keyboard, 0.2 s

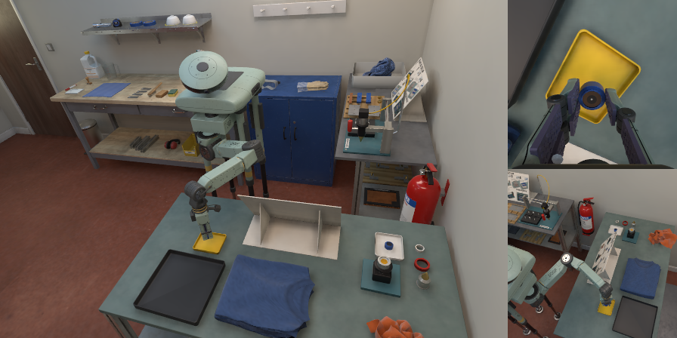R -326 1063 992, 0 100 0, -26 0 97, 32. Base. Camera 1977, -6 59 80, 99 11 0

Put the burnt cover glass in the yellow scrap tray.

> d1 f19 s1 x13
